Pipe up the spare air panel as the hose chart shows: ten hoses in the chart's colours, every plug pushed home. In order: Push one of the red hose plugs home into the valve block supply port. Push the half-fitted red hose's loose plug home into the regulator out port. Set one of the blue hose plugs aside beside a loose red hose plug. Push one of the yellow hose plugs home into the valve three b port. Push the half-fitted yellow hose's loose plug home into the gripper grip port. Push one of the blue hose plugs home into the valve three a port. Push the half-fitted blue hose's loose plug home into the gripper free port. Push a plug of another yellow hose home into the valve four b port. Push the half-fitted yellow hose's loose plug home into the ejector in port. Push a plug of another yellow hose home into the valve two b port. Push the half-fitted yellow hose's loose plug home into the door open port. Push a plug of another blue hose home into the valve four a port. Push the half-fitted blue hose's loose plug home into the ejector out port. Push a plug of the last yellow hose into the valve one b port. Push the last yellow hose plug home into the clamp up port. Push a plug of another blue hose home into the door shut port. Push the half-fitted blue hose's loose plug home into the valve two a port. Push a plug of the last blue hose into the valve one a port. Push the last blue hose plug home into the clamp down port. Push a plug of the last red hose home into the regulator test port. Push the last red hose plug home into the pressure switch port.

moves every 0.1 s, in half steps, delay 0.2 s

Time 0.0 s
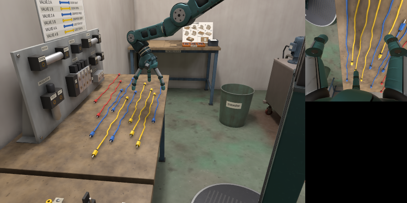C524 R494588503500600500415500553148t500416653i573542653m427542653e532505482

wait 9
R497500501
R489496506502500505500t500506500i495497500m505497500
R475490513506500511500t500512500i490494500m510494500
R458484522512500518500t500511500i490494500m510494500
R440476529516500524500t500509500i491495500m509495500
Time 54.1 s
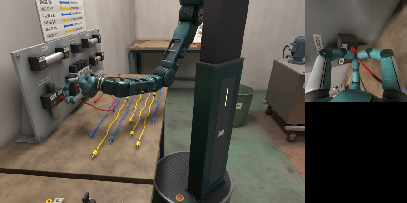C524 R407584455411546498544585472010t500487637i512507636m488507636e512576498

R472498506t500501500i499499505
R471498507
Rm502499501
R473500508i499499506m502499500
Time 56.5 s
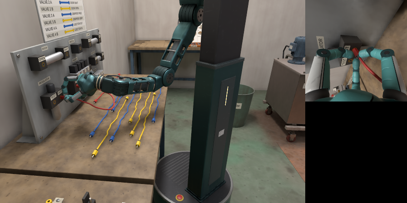C524 R406583456411545498544585472018t500481637i516509638m488507633e512576498

R513498499
R515494500
R517490501
R527478503m500500501
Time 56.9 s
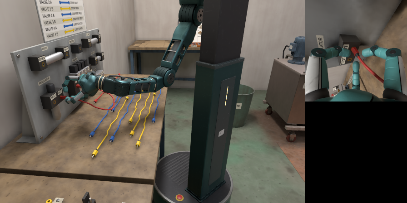C524 R408583456411545498544585471032t500476636i522512637m479512636e513577499

R536466506497502501500
R533474514485504500500
R524490521473506502500
R515500526466508503500
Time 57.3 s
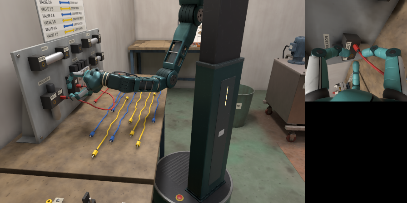C524 R413578457411545498544585471033t500475636i521512637m479512637e517579500

R509504525464508502500
R509506525464510504500
R508506527464510504500
R507504529465510505500
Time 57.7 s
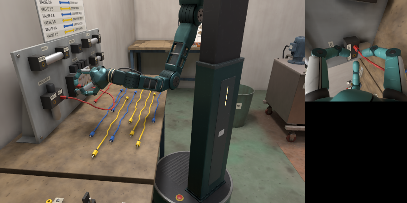C524 R417577462410543492541576449032t500475636i521512637m479512637e520582504

R507502529465512507500
R507504531464512509500
R505502530464510509500
R505500530466510510500
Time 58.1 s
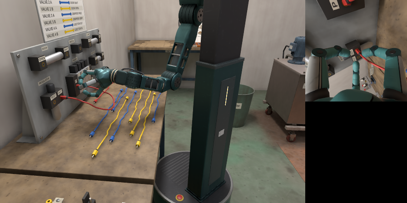C524 R419578468408536488533560427032t500476636i521512637m479512637e523584507

R507500531466512510500
R507500531466512510500
R505498530466512510500
R505496530465510511500
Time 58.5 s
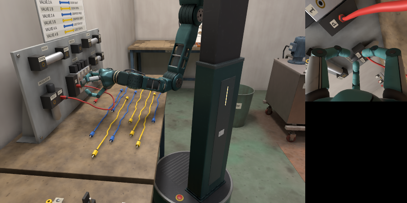C524 R420578474404526487523540411032t500476636i521512637m479512637e525586511

R506496528467510512500
R506498528467512512500
R506498528465512511500
R505496530465510511500
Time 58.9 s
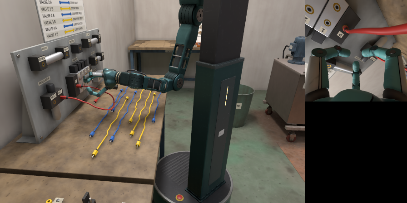C524 R421577481402515490513517402032t500476636i521512637m479512637e527588514

R505496530467510512500
R505498530467512512500
R507498531466512514500
R507498531466512514500
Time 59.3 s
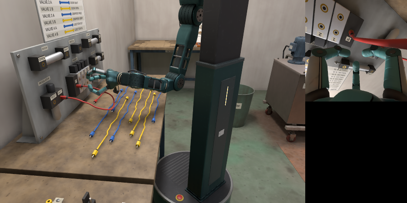C524 R422576488400504495505491401032t500476636i521512637m479512637e528589516

R507500531467512512500
R507500531469512513500
R506500533468514515500
R508502534466514514500
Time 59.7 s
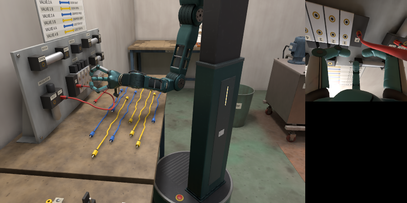C524 R423576495400494504498466406032t500476636i521512637m479512637e529589517

R508504532466514514500
R508504532468514515500
R508506532469514513500
R510506532469514513500
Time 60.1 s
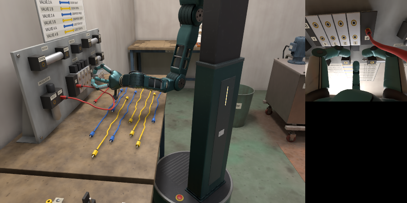C524 R425576502403486517494443418032t500476636i521512637m479512637e530590519

R512508533469516513500
R511508535468516515500
R511508535468518515500
R511510535470518514500
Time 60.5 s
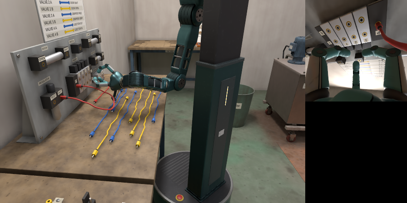C524 R427577510407482532492424435032t500476636i521512637m479512637e530590520

R512510533470518514500
R514510534470518514500
R514510534470520516500
R514510534470520514500
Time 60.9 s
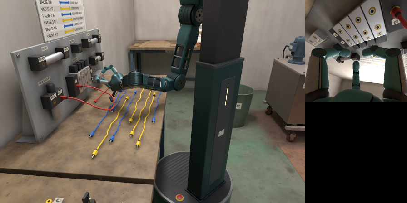C524 R430579518414482548494410456032t500476636i521512637m479512637e530590520

R514510534472520514500
R514512534472520514500
R515514532472520514500
R515512532472522516500
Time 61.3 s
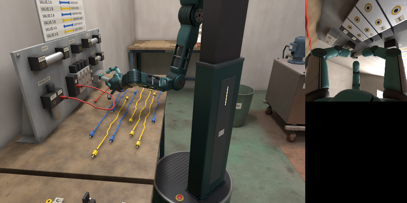C524 R434582526425485564500403477032t500476636i521512637m479512637e529590521

R515512532472522516500
R514512530472522514500
R514514528472522514500
R514514528474522515500
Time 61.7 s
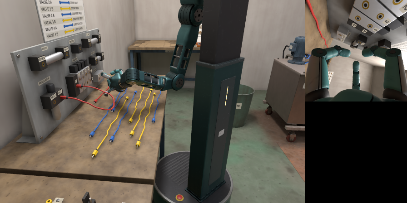C524 R437585534438493578510400498032t500476636i521512637m479512637e529590522

R513512525474524515500
R513512525474524515500
R512512522474522515500
R512512522474522515500
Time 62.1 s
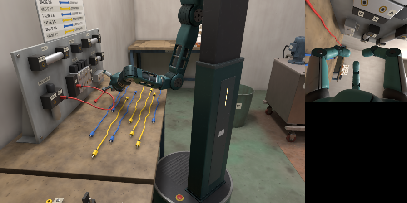C524 R441588540453503588522404516032t500476636i521512637m479512637e527589522

R511512520474524515500
R511512520474524515500
R510512517476524516500
R508512516476524516500
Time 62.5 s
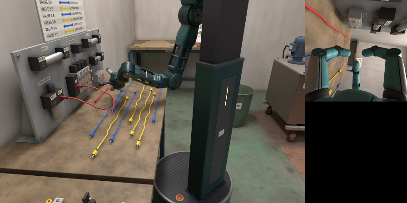C524 R444591545468517593537412529032t500476636i521512637m479512637e525589523

R506510516475524518500
R507510514473524517500
R506512511474524515500
R506512511476524516500
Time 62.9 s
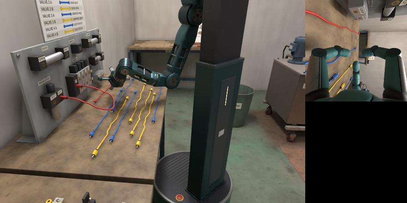C524 R446594549482531593553424536032t500476636i521512637m479512637e522588524

R504512510476524516500
R502514510476524516500
R503514508476524516500
R503514508476524516500
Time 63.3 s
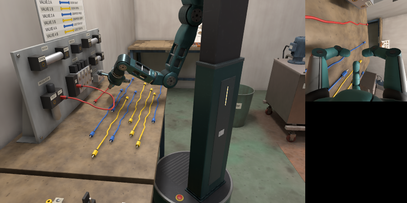C524 R448597551494548588569438538032t500476636i521512637m479512637e520588525

R501514507474524515500
R500518506477522514500
R500520506479520513500
R501522507483518510500
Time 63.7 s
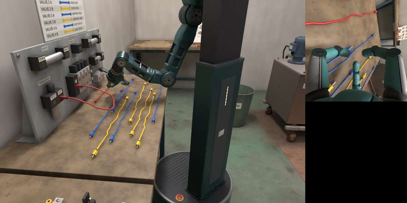C524 R448601552503563577582454534032t500476636i521512637m479512637e518587527

R501520507486514507500
R501520507491508505500
R501518507495504502500
R502510505497502501500
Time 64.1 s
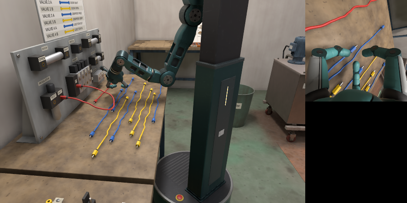C524 R448606553508573567589465528032t500476636i521512637m479512637e518587529

hold
hold
R500502504493500501500
R501506509484500502500
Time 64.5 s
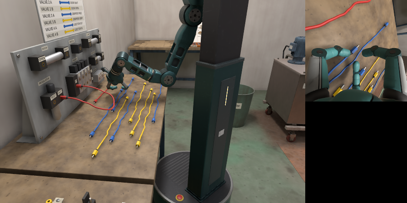C524 R449608554508575565590467527032t500476636i521512637m479512637e519588530

R502510516475498503500
R505514519470498505500
R506518522468500504500
R504522521471500503500
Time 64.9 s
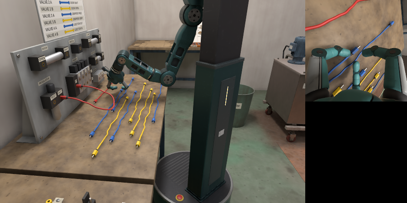C524 R449610556507582557591471531032t500476636i521512637m479512637e519588533

R502520516480500502500
R499516508490500502500
R490508502
R480502502
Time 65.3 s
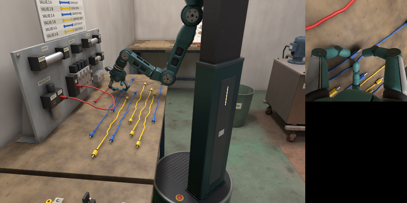C524 R450614560505592539591480536032t500476636i521512637m479512637e521589538

R468500504
R464500504
R470500505
R480500502
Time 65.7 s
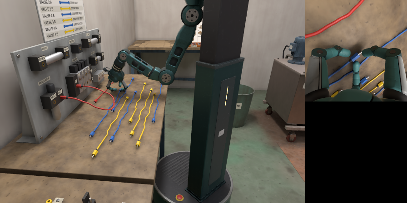C524 R445616560504593538591481536032t500476636i521512637m479512637e518588538

hold
hold
hold
R501498498504496500500
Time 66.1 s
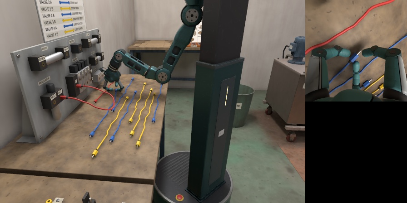C524 R441616561504593538591481536032t500476636i521512637m479512637e514586539

R502498496512494498500
R502498494520490500500
R501498492526488500500
R501498492527488498500
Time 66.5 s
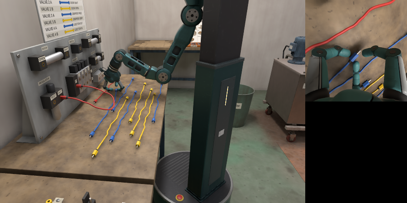C524 R441615561503591541590479538032t500476636i521512637m479512637e515586538

R501502492526486500500
R503506493524488499500
R502506494520492500500
R502508496511494500500
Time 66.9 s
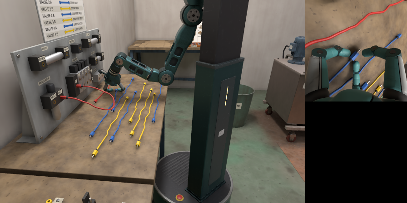C524 R441615559499581558586472541032t500476636i521512637m479512637e518588534

R501510498506496500500
hold
hold
Rm499501500
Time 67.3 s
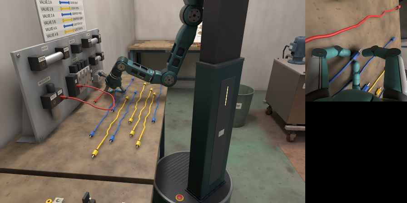C524 R441616559496575566585467542032t500476636i521512637m480512636e521588533

hold
Rt500503500i497499500m502499500
Rt500505501i496497500m504498501
hold
Rt500504500i495497500m504498500
Rt500504500i495497500m504498500
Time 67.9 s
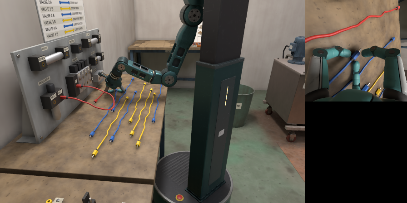C524 R441616559496575566584467543028t500478636i520511637m481511636e521589533

Rm504498500
Rt500504500i495497500m504498500
Rt500501500i495497500m501499501
Rt500499500m499500500
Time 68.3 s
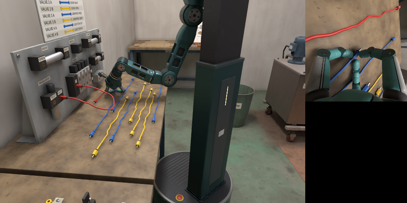C524 R441616558496575566584467543017t500483637i514508637m485508636e521589533

Rt500499499i495497500
Ri495497500
R499504502
Rt500503499i498499498m502499499
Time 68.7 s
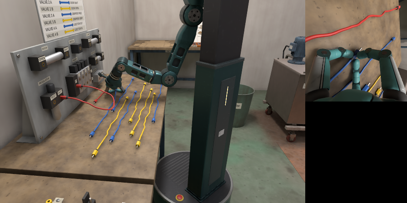C524 R441616558496575566584467542013t500483637i509505637m486508636e521589533

Rt500504498i496498496m505497497
hold
Rt500504497
Rt500505497m506497497
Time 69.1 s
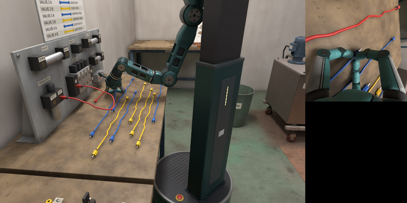C524 R441616559496574567584467542011t500483637i506504635m486508636e521589532

Rm507496496
Rt500506496i497499499m507496495
R499496502t500507495m508495494
R499486502
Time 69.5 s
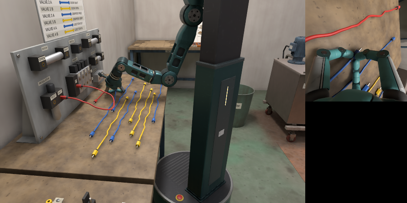C524 R442616559496575567584467542009t500483637i505503634m486508636e521589533

R499474502m509494493
R500470500t500506496i499500501m507495494
R501472498m507495494
R501478498m507495494
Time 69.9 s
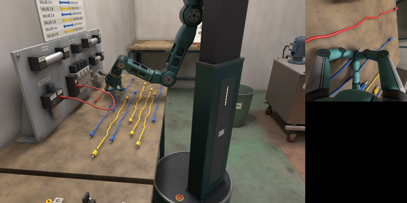C524 R441612559496575566584467542009t500484637i505503634m486508636e520588533

R500486500m507495494
hold
hold
hold
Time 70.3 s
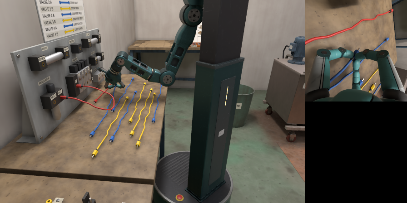C524 R441608559496575566584467542009t500484637i505503635m486508636e519588532

Rt500506495i499500501m508494494
hold
Rm508494494
Rm508494493
R501500507m508494493
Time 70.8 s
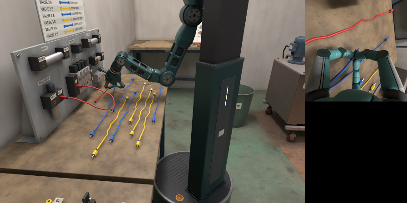C524 R441609559496575567584467542009t500484636i505503636m486508636e519588532

R504500526500502500500m508494493
R509500547501506498500m508494493
R512500570503508499500m508494493
R514498586503508499500m508494493
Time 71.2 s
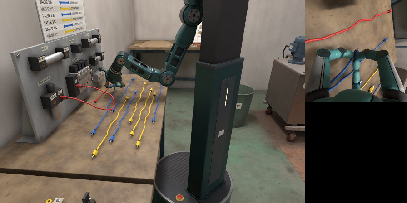C524 R442609562497574567585467541009t500484636i505503636m486508636e519588533

R514498590502506501500m508494493
R514498590502506501500m508494493
R515500589503506499500m508494493
R513498588503504499500t500507495m508494493
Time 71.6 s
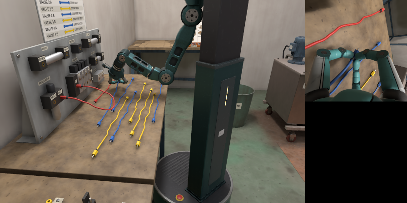C524 R445608581501574568587466536009t500484636i506503636m486508636e519588538

R513498590500504500500m508494493
R512498592m508494492
R512498592500502500500m508493492
R510498591m508493492
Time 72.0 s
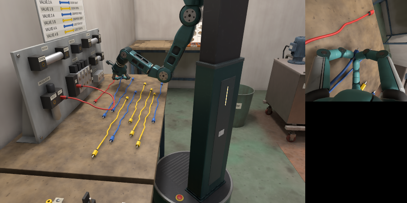C524 R448608601504573568588465533009t500484636i506503636m486508636e518587545

R511498589m508493493
R511502589497500501500m508493493
R508508590m508493493
R509516582m508493492
